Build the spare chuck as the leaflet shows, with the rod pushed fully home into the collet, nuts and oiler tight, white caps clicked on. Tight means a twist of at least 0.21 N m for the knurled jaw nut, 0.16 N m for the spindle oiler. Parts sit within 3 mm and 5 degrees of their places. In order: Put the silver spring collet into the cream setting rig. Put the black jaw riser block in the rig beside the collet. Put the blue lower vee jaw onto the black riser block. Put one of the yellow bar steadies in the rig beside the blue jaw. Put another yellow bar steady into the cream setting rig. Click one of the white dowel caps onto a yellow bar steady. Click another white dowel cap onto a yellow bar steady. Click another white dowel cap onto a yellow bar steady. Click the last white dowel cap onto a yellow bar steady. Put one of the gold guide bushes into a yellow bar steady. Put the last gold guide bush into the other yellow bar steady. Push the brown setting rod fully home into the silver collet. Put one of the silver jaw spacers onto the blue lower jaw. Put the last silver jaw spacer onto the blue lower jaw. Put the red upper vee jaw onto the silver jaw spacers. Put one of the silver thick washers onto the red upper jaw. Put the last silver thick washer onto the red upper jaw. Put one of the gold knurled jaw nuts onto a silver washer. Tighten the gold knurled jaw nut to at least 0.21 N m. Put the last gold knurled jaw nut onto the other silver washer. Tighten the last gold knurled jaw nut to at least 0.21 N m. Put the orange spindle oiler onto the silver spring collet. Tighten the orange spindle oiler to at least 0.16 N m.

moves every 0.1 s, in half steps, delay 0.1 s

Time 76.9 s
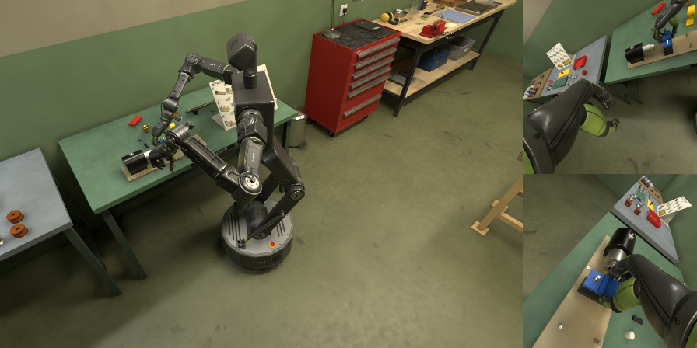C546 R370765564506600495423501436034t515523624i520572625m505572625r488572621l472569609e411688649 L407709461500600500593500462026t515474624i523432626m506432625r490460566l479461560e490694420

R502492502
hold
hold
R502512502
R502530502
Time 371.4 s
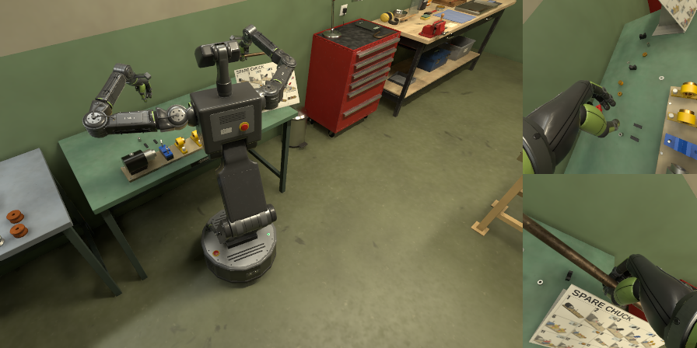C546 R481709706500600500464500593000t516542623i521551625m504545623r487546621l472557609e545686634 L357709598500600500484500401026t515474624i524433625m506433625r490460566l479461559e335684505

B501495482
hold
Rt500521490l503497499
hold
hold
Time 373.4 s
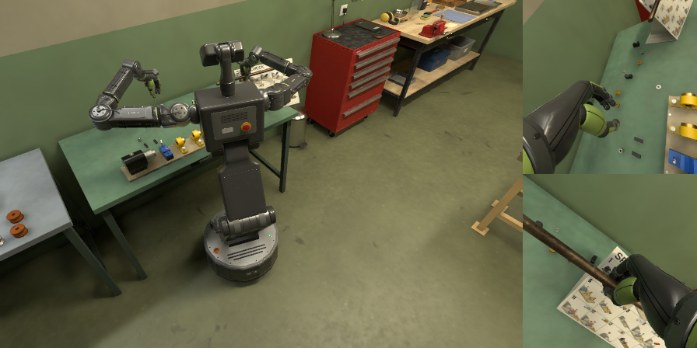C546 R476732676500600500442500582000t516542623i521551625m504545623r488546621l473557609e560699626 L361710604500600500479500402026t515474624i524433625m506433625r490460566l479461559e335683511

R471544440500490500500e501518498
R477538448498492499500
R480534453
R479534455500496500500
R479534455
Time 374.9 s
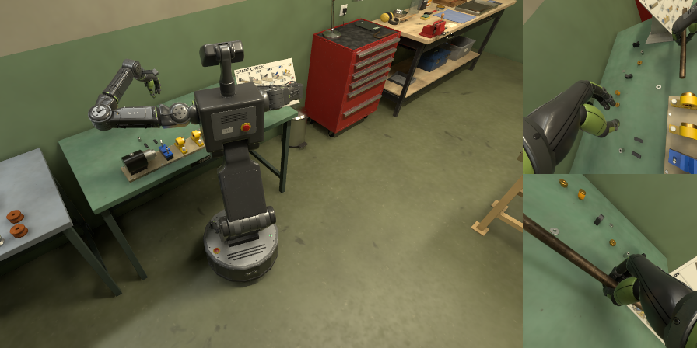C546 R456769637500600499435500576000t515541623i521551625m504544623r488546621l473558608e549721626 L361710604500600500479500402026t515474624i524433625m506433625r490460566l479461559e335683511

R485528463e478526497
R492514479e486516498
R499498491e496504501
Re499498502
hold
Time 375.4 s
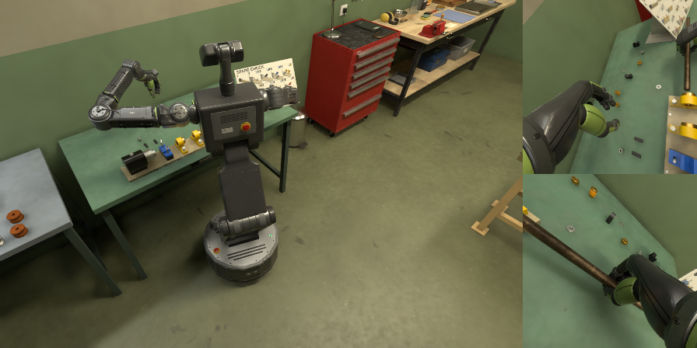C546 R453775631500600499435500576000t515541623i521551625m504544623r488546621l473558608e546726625 L361710604500600500479500402026t515474624i524433625m506433625r490460566l479461559e335683511

Rt501521491l500499500
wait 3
Rl501497499
R504494501
hold
hold
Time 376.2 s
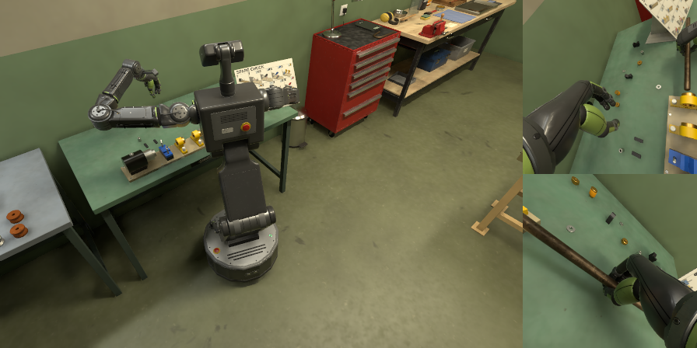C546 R454776631500600499435501576000t516541623i521551625m504544623r488546621l473558608e546725625 L361710604500600500479500402026t515474624i524433625m506433625r490460566l479461559e335683511

hold
R501492496
R501492492
R499494489
R499494489
R499492489
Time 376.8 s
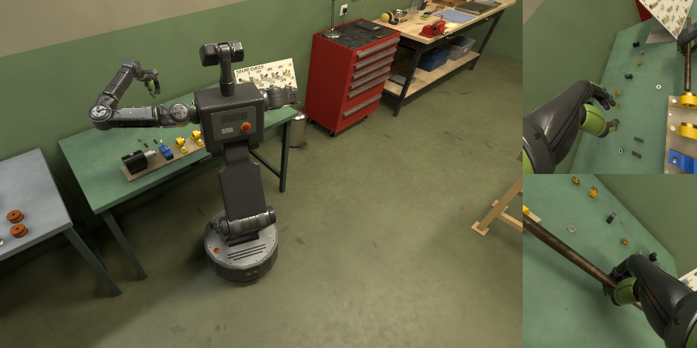C546 R453776630500600499435500576000t516541623i521551625m504544623r488546621l473558608e545726625 L361710604500600500479500402026t515474624i524433625m506433625r490460566l479461559e335683511

R497492491
R494492492
R494494492
R494494492
R494492492
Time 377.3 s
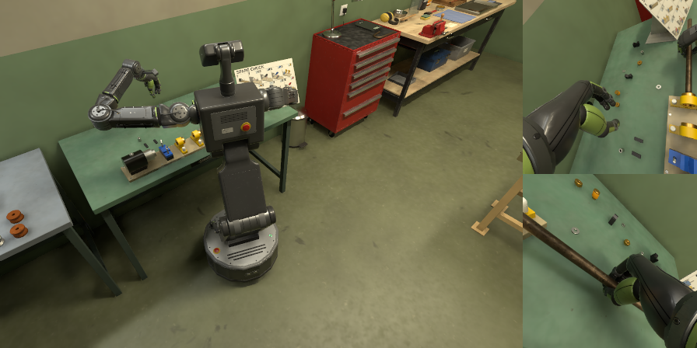C546 R451776627500600499435501576000t516541623i521551625m504544623r488546621l473558608e543727625 L361710604500600500479500402026t515474624i524433625m506433625r490460566l479461559e335683511

R494492492
R494492492502500501500
R494492492
R494492492t501520492
R494494492
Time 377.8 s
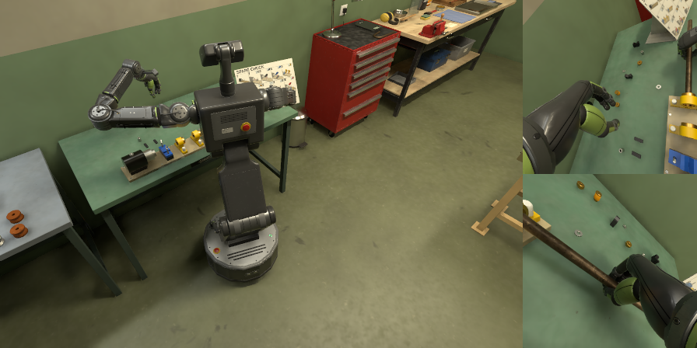C546 R449776626500600500435500576000t516541623i521551625m504544623r488546621l473557608e540729625 L361710604500600500479500402026t515474624i524433625m506433625r490460566l479461559e335683511

R494494492e490498505
R496492494e492496506
Re494496504
hold
hold
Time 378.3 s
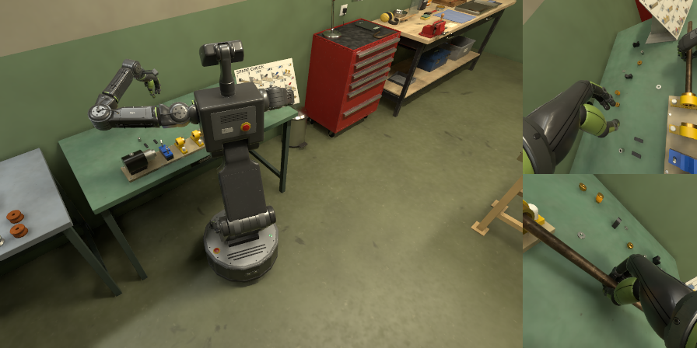C546 R448776625500600500435500576000t516541623i521551625m504544622r488546621l473557608e539729626 L361710604500600500479500402026t515474624i524433625m506433625r490460566l479461559e335683511

R496492494
R487492489500498500500
R478492482500496500500
R473492479
R467492472
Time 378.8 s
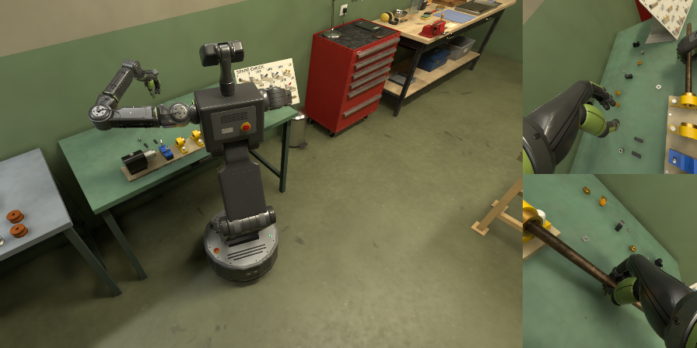C546 R443776622500600500434500575000t516541623i521551625m504544622r488546621l473557608e533731626 L361710604500600500479500402026t515474624i524433625m506433625r490460566l479461559e335683511

R464492469
R463492467e449510502
R463492465e449510500
R464492467e448510498
R464492467e449510496
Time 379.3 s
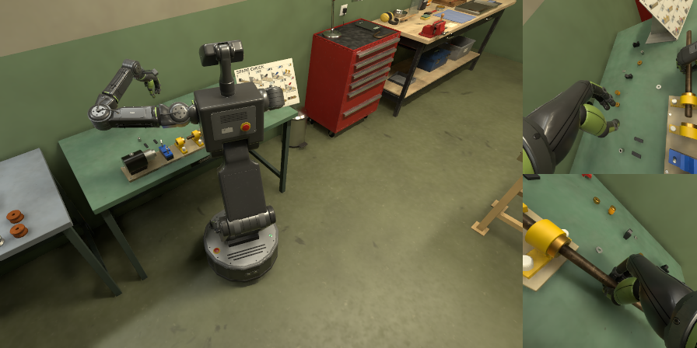C546 R432776613500600500434500575000t516541623i521551625m504544622r488546621l473557608e519735626 L361710604500600500479500402026t515474624i524433625m506433625r490460566l479461559e335683511

R463492465e447510493
R463492465e446510491
R463492465e447508489
R463492467e449506490
R464490467e451506488
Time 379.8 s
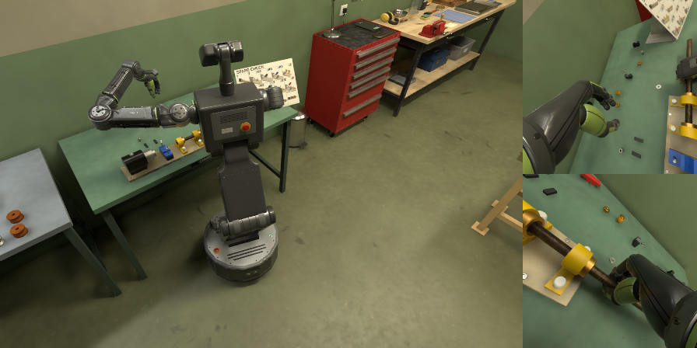C546 R421776604500600500434500575000t516541623i521551625m504544622r488546621l473557608e505737623 L361710604500600500479500402026t515474624i524433625m506433625r490460566l479461559e335683511

R469490471e458504488
R483492482e473500491
R496492492e490498499
Re497498501
hold
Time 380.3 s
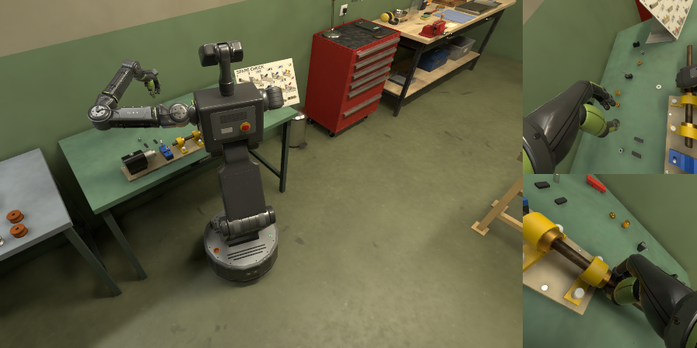C546 R417776601500600500434500575000t516541623i521551625m504544622r488546621l473557608e499738621 L361710604500600500479500402026t515474624i524433625m506433625r490460566l479461559e335683511

hold
hold
R503496499t500518493i498485494r500499499
Rt500508497i499493497m500499499r500499500l500499500
Rt500499500i501500500m500501500r500501500l500501500
R503494499t501498500i502501500m500503500r500502500l500503500
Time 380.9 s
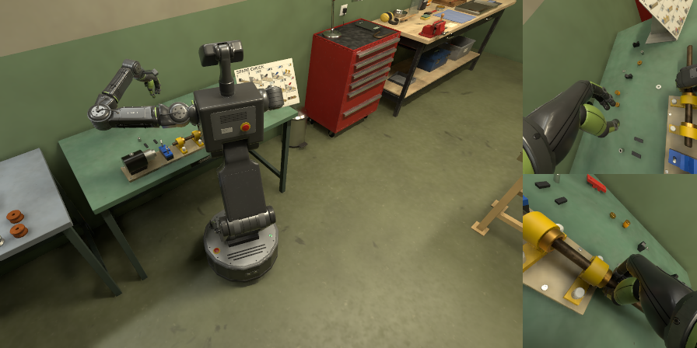C546 R417776601500600500434500575000t515540623i519552625m504544622r488546621l472557608e500738620 L361710604500600500479500402026t515474624i524433625m506433625r490460566l479461559e335683511

Rt500496500i501504500m500505500r500502499l500504500
Rt499486500i501513499m499517501r499521501l500510500
R503496497500500500500t499475500i501522499m500526503r500530499l500516501
Rt500484501i500517500r501522499l500512501
Rt500494500m500512501r501510499l501508500
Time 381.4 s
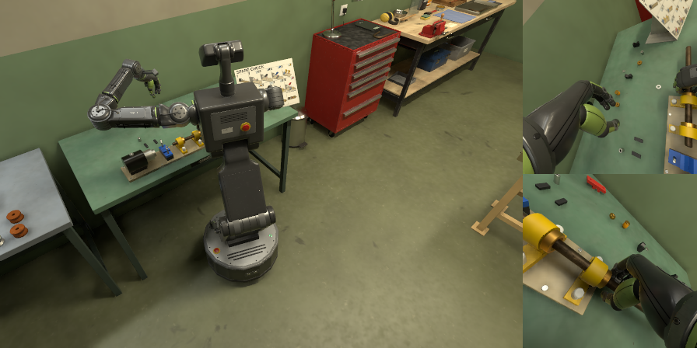C546 R417775600500600500434500575032t515521624i521571625m504567625r487571621l472572609e499738621 L361710604500600500479500402026t515474624i524433625m506433625r490460566l479461559e335683511

Rt500501500i500501500m500504500r500501500
Rt500501500
Rr500499501
hold
R517498512500502500500
R537498529500506500500
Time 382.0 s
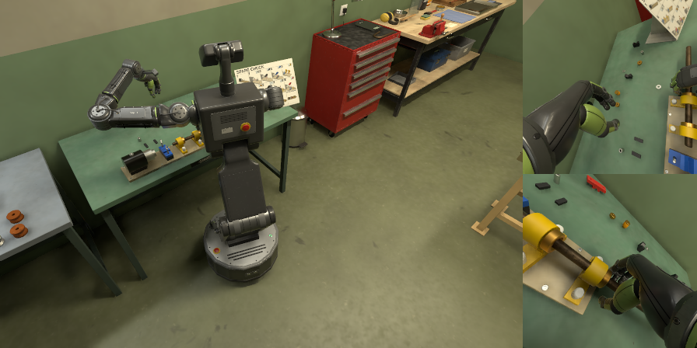C546 R417775601500600500434500575040t515519624i521574625m504574625r488575622l473577609e501738621 L361710604500600500479500402026t515474624i524433625m506433625r490460566l479461559e335683511

R555498543499506502500
R567498551499504502500e577484523
R572498555500502500500e585478524
R574498558e587476516
R572498555e590474508
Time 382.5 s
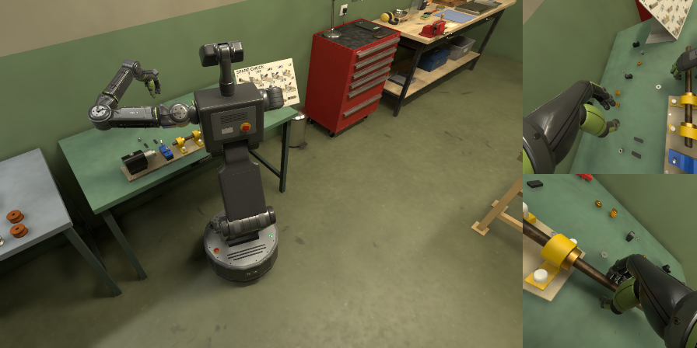C546 R433775614499600500437500577040t515519624i521574625m504574625r488575622l473577609e523734626 L361710604500600500479500402026t515474624i524433625m506433625r490460566l479461559e335683511

R570498555e588472501
R562498548e577474498
R551498538e558478496
R530498523e534486499
hold
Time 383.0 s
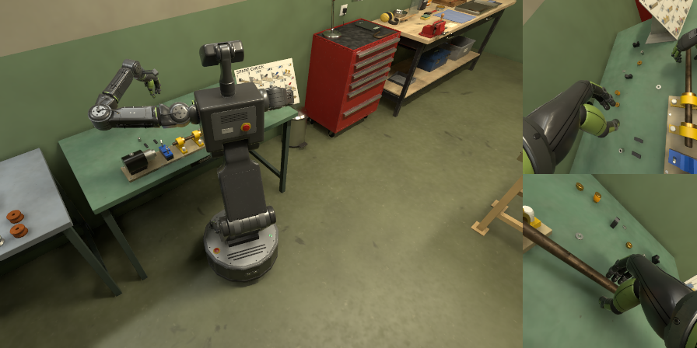C546 R450775627499600500437500577040t515519624i521574625m504574625r488575622l473577609e541728626 L361710604500600500479500402026t515474624i524433625m506433625r490460566l479461559e335683511

hold
Rt500502500i500499500m500498500r500497500l500497500
Rt500505500i500496500m500495500r500494500l500495500
Rl500495500
Rt500504500i500496500m500495500r500494500l500495500
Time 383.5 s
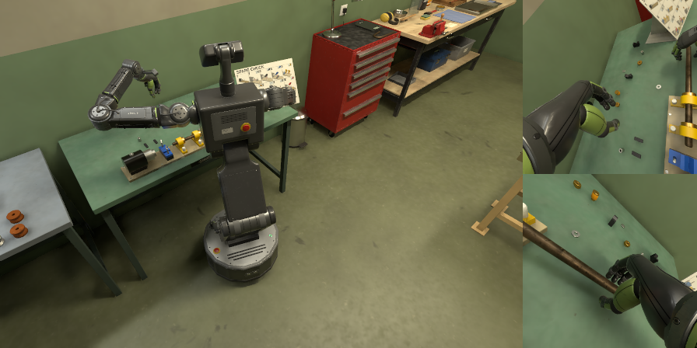C546 R449775627500600500437500577034t515522624i521572625m504571625r488571622l473573609e541728626 L361710604500600500479500402026t515474624i524433625m506433625r490460566l479461559e335683511

Rt500503500i500496500m500495500r500494500l500495500
Rt500503500m500495500r500494500l500495500
Rt500503500i500497500m500495500r500494500l500495500
Rt500504500i500496500m500495500r500494500l500496500
Rm500495500r500494500l500496500
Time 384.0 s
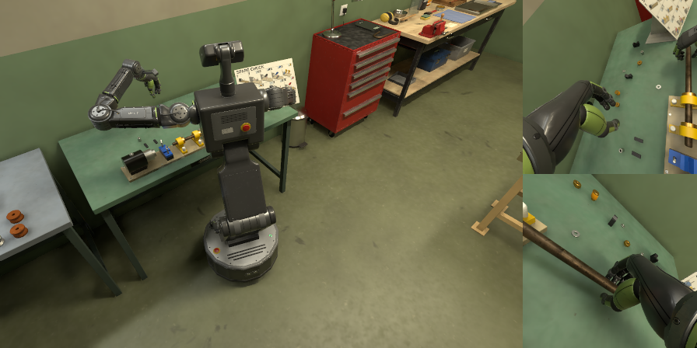C546 R450775627500600500437500577021t515528624i521566625m504562625r488560622l473565609e541728626 L361710604500600500479500402026t515474624i524433625m506433625r490460566l479461559e335683511

Rt500504500i500496500m500495500r500494500l500496500
Rt499504500i500496500m500495500r500494500l500496500
Rt499504500i500496500m500495500r500494499l500496500
Rt500504500i500496500m500495500l500495500
Rt500504500i500496500m500495500l500495500
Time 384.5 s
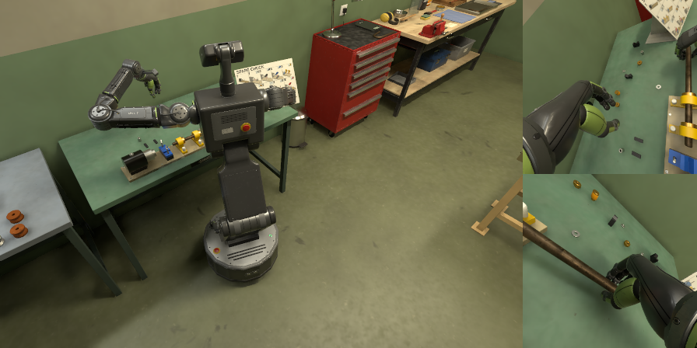C546 R450775627500600500437500577010t515533624i521560625m504555625r487552622l472559609e541728626 L361710604500600500479500402026t515474624i524433625m506433625r490460566l479461559e335683511

Rt500499500i500496500r500499500l500495500
Ri500496500l501501500
Ri500496500
R492498491t500501500i500496500
R480498479t500504500i500499500m500499500l500499500
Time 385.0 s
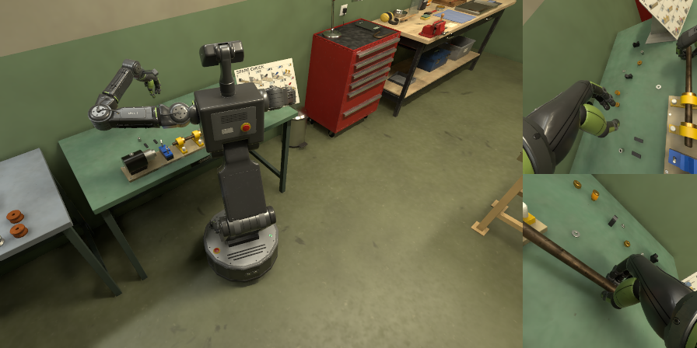C546 R449775627500600500437500577005t515532624i521554625m504551625r487552622l473558609e540728626 L361710604500600500479500402026t515474624i524433625m506433625r490460566l479461559e335683511

R469498471t502516495i499494497m500496498r500497499l500499500
R468498470t503527490i499489495m501493497r501496498
R466496470t504530487i499487494m501492496r501495498l501497499
R466496470t504524489i499488494l501495499
R466496470i498487494r500498499
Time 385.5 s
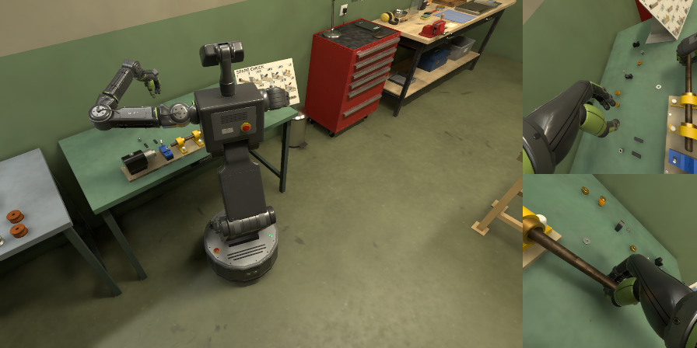C546 R441776620500600500437500577000t515540623i522550624m505546623r488549621l472559610e528733626 L361710604500600500479500402026t515474624i524433625m506433625r490460566l479461559e335683511

R466496470t503523489r500498499e452508499
R467496472l502494498e452506499
R470494475i502486494e455508496
R481494481e468506496
hold
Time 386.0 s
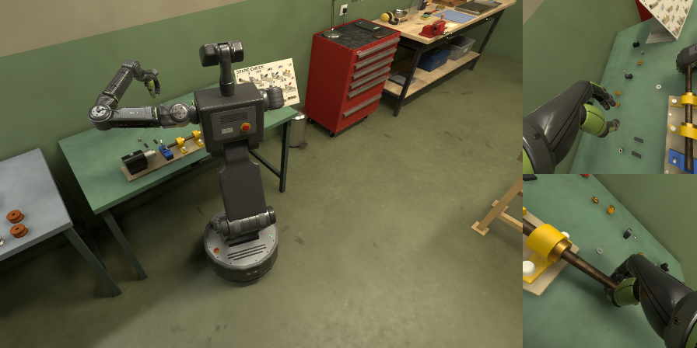C546 R432776613500600499436500577000t514540623i517550624m505546623r488548621l472557610e518735625 L361710604500600500479500402026t515474624i524433625m506433625r490460566l479461559e335683511

R501496498
Rl501495499
hold
hold
R503494499l502494498
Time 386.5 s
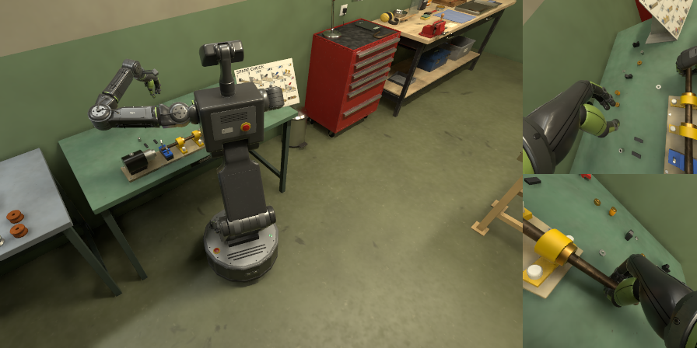C546 R431776612499600500436500577000t514540622i517550624m505546623r488548621l471557610e517735625 L361710604500600500479500402026t515474624i524433625m506433625r490460566l479461559e335683511

hold
hold
hold
R501494498500504500500t503524490r500499500
R497494495500506500500
R494494494
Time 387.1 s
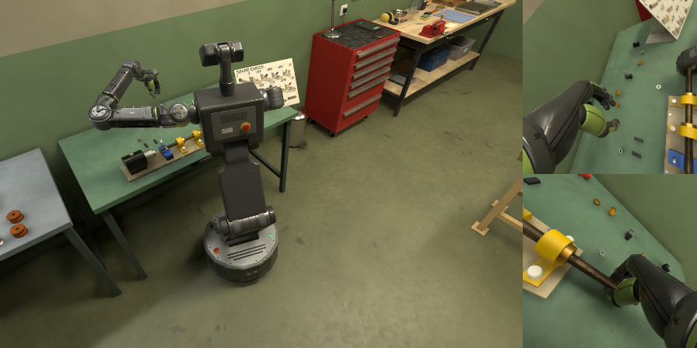C546 R431775612499600499437500578000t514539623i517550624m505545623r487548621l471557610e517736625 L361710604500600500479500402026t515474624i524433625m506433625r490460566l479461559e335683511

R492494491m500495498
R492494491
R494496492i502486494
R494496492t503525489l501494498
R492494491i501487494
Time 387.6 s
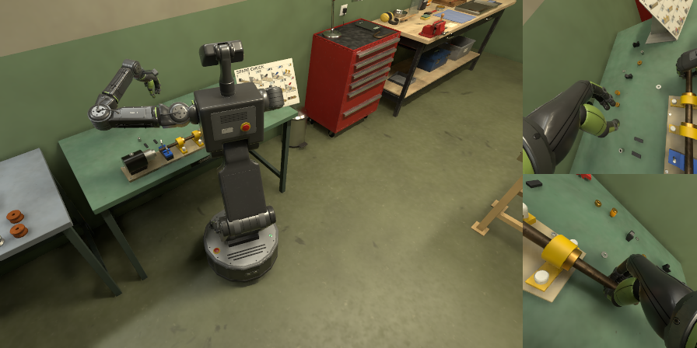C546 R428775610499600499438500578000t515539623i522549624m504544624r487548621l472557610e514736624 L361710604500600500479500402026t515474624i524433625m506433625r490460566l479461559e335683511

R492494491i498490496
R494496492i496492497
R494496492
R494494492i498488494l502494498
R492494491i499486493
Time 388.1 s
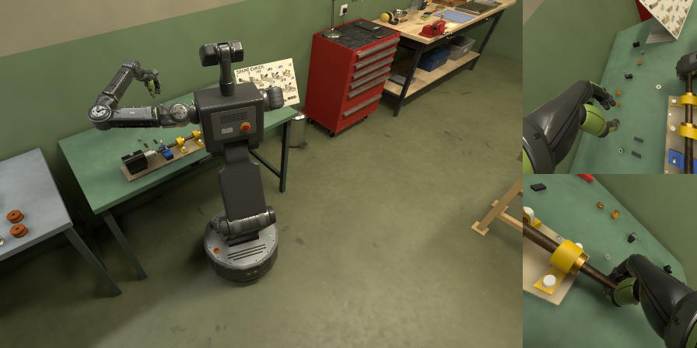C546 R426775608499600499437500578000t514540623i520550625m504544623r487548621l471557610e511737623 L361710604500600500479500402026t515474624i524433625m506433625r490460566l479461559e335683511

R492496491t502524490
R492496491
R492494491
R494494492i501486494
R494496492m500495497l503494498
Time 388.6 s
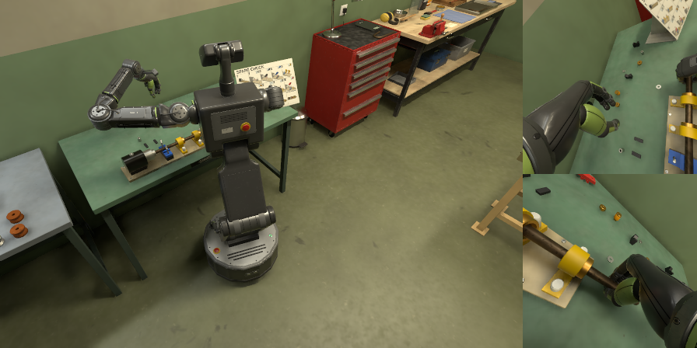C546 R424775606499600499437500578000t514540623i521550624m504544624r487548621l471557610e507738623 L361710604500600500479500402026t515474624i524433625m506433625r490460566l479461559e335683511

R494496492i499488495
R492494491i495493497
R493494489i495492496m501497498
R492496491i498488495
R494496492t502523490i498487494r500499499
